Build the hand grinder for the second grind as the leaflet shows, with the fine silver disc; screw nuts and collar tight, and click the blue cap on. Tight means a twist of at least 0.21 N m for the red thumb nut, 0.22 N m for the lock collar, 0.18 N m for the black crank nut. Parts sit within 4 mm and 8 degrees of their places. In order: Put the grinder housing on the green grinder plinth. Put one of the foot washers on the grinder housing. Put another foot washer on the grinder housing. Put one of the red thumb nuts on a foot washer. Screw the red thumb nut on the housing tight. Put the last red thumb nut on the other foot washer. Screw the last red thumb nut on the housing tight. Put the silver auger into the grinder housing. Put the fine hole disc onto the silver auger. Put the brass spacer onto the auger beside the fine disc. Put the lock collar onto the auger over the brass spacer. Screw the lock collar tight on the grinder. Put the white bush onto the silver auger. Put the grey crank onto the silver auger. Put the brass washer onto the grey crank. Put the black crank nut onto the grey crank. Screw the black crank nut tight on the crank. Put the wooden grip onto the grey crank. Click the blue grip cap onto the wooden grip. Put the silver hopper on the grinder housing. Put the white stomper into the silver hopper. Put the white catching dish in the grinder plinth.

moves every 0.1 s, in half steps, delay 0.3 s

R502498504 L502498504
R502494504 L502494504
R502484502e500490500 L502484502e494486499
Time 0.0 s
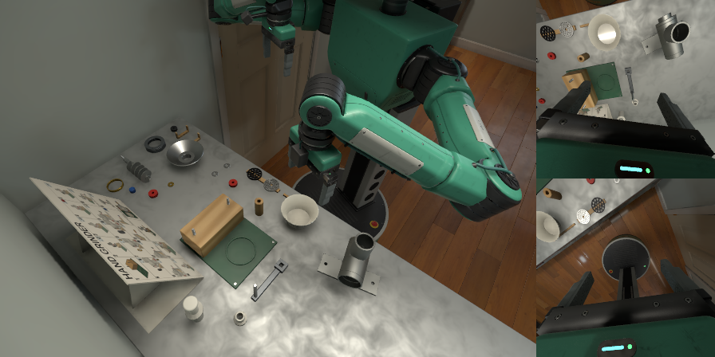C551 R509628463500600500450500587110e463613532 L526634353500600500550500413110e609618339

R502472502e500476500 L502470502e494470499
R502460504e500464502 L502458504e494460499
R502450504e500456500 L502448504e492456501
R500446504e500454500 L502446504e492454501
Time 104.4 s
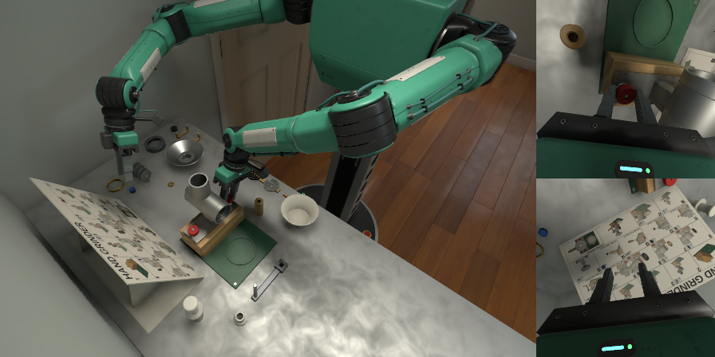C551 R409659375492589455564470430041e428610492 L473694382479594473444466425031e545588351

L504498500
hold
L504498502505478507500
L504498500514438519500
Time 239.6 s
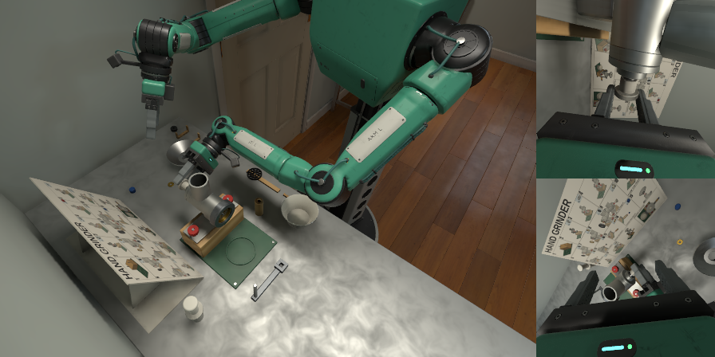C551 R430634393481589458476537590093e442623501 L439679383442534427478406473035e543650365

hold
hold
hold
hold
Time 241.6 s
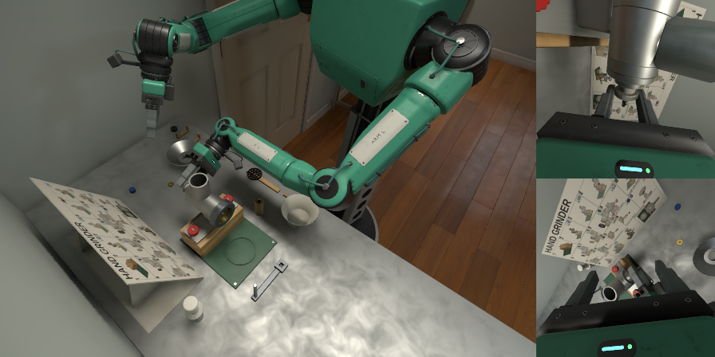C551 R430634393481589458476537590093e442623500 L442678381441535427478406473035e545651362

hold
L502498496500500500514
L502498496500500500511
hold
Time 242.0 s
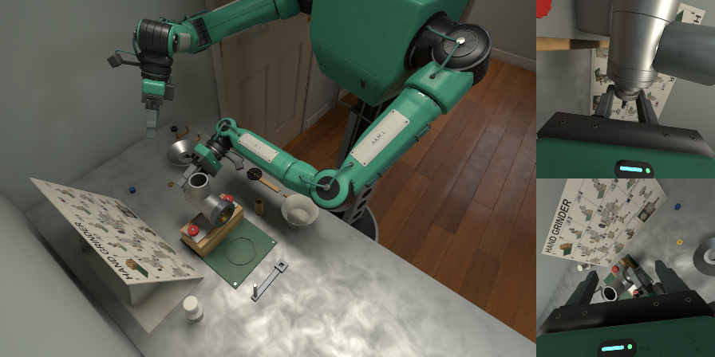C551 R430634393481589458476537590093e442623500 L442678381441534427478406473035e546651361

hold
L500498504
L495498510
L491496513
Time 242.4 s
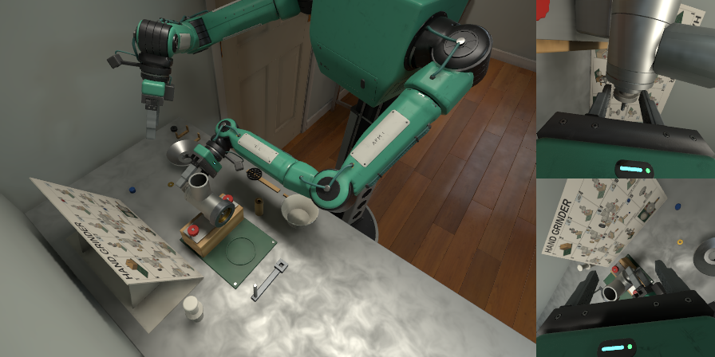C551 R430634393481589459476537590093e442623500 L442679380442535427478406473046e546651361

L489496513
L491498509
L498498504
hold
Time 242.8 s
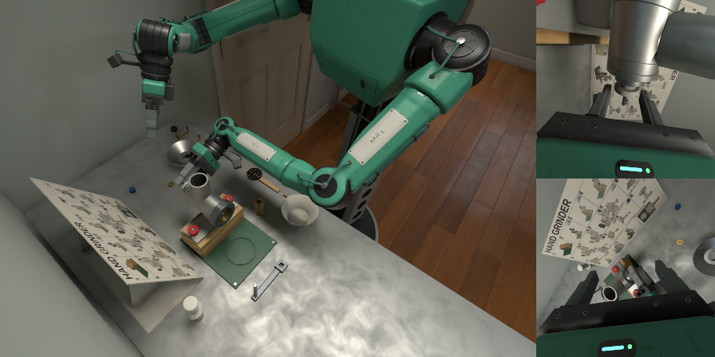C551 R430634393481589458476537590093e442623501 L440678382442535427478406473046e544650364

L504498500500500500476
L504498498
hold
hold
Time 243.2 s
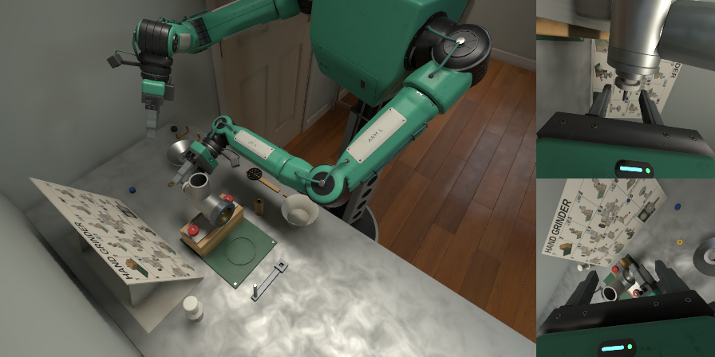C551 R430634393481589458476537590093e442623501 L439678383442535427478406473044e543650365

hold
L509498495
L515498491
L517498490
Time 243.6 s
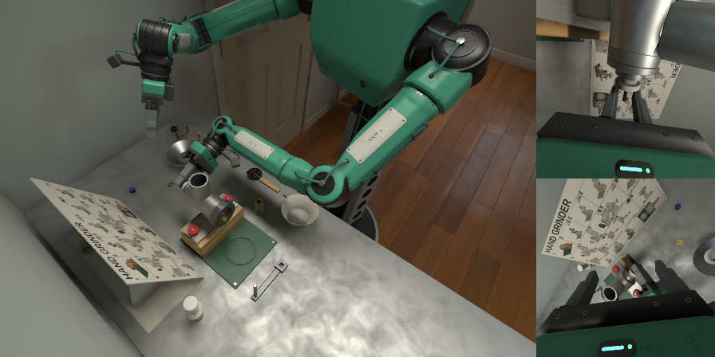C551 R430634393481589458476537590093e442623501 L439678383442535427478406473022e543650365

L515498489
L513498489e505494486
L513498489
L509496493
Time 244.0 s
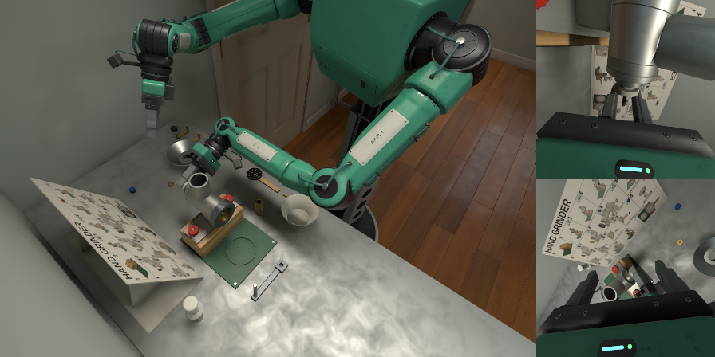C551 R430634393481589458476537590093e442623501 L442678381441535427478406473022e545651362

R504498500 L509498495500500500524
L504498498
L500500502
hold
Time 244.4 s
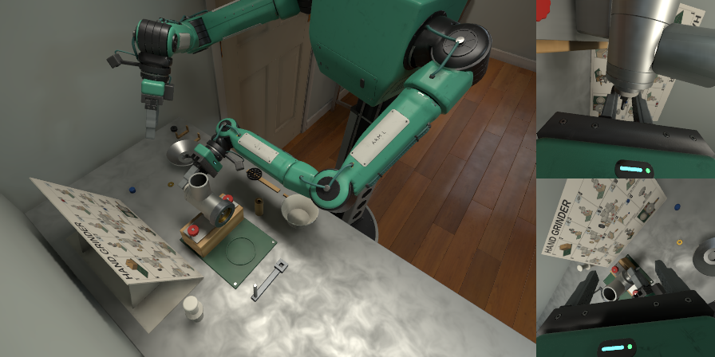C551 R429634393481589458476537590093e442623501 L443678380441535427478406473022e546650360

L500496504
hold
hold
hold
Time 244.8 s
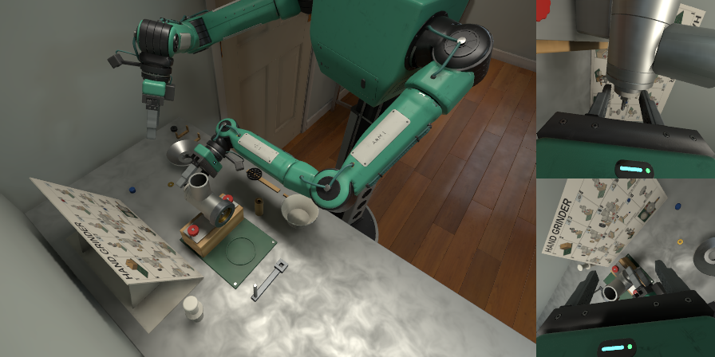C551 R430634393481589458476537590093e442623501 L442678380441535427478406473046e546650361

hold
L516488522
L528478541
L536466542
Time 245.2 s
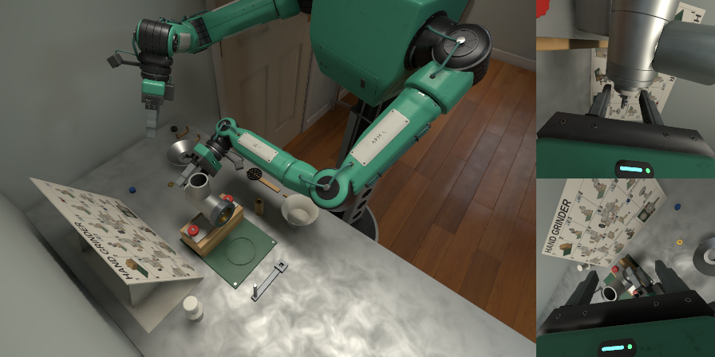C551 R430634393481589458476537590093e442623501 L442678380441535427478406473046e546650361

L542454526
L559436498502500502500e516490463
L575424469508498503500e534486437
L587426448522498504500e556492425
